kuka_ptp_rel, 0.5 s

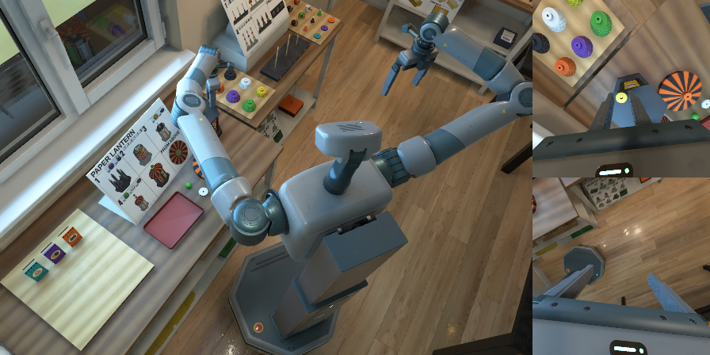R joints 13 112 12 120 -58 100 -148, 360 -484 475, 0 0 -100, 0 -100 0, 128. L joints 91 8 -108 47 -77 78 -56, 786 94 163, 0 1 -100, -100 6 0, 34. Torso joints 735. Base. Camera -291 456 1490, 42 -28 -87, -41 -91 9

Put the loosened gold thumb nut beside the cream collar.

L: PTP_REL {A1 -0.38, A2 0.32, A3 1.20, A4 0.27, A5 -1.07, A6 0.42, A7 -18.34}
